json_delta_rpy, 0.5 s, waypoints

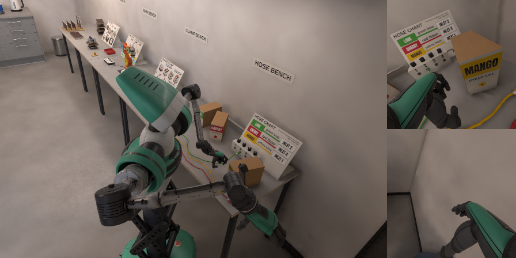R 475 -361 554, 0 0 -100, 100 0 0, 96, tips 15 -12 123, 21 106 124, 4 106 125, -13 107 122, -28 104 102. L 286 380 80, 24 -18 -95, -73 -68 -6, 25, tips 16 -18 107, 17 -73 108, 6 -44 74, -10 -40 66, -21 -39 59. Base. Camera 352 -849 1259, -17 79 -59, 97 25 6

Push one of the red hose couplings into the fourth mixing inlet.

{"right": {"position": {"x": 0.0, "y": 0.3, "z": -0.1}}, "left": {"position": {"x": 1.6, "y": -115.5, "z": -8.4}, "rotation": {"roll": 5.5, "pitch": 0.5, "yaw": 6.0}, "grip": 0.17, "thumb": {"thumb_x": 0.5, "thumb_y": -5.6, "thumb_z": -1.1}, "index": {"index_x": 0.3, "index_y": 4.7, "index_z": -0.5}, "middle": {"middle_x": 0.0, "middle_y": -0.3, "middle_z": -0.5}, "ring": {"ring_x": -0.3, "ring_y": 0.3, "ring_z": -0.2}, "little": {"little_x": 0.3, "little_y": 0.0, "little_z": 0.1}}}
